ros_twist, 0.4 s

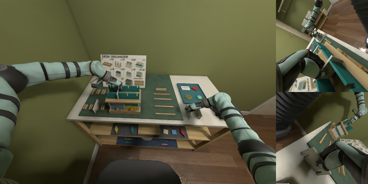R 498 -364 847, 20 9 -98, 0 100 9, 1, tips 13 31 104, 18 45 105, 3 45 106. L 543 151 1005, 17 0 -99, 1 100 0, 2, tips 13 -31 104, 17 -46 104, 3 -45 105. Base. Camera 108 2 1443, 69 3 -72, 4 -100 0

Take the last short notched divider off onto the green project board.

right_twist: {linear: {x: 0.000, y: 0.000, z: 0.000}, angular: {x: 0.00, y: 0.00, z: 0.00}}
right_gripper: {position: 0.002}
right_thumb: {thumb_x: -0.002, thumb_y: -0.033, thumb_z: 0.011}
right_index: {index_x: 0.001, index_y: 0.020, index_z: 0.007}
right_middle: {middle_x: -0.002, middle_y: 0.016, middle_z: 0.007}
left_twist: {linear: {x: 0.000, y: -0.002, z: 0.020}, angular: {x: 0.00, y: 0.00, z: 0.00}}
left_gripper: {position: 0.000}
left_thumb: {thumb_x: -0.002, thumb_y: 0.002, thumb_z: 0.000}
left_index: {index_x: -0.001, index_y: 0.003, index_z: 0.000}
left_middle: {middle_x: 0.000, middle_y: 0.000, middle_z: 0.000}
cmd_vel: {linear: {x: 0.000, y: 0.000}, angular: {z: 0.000}}
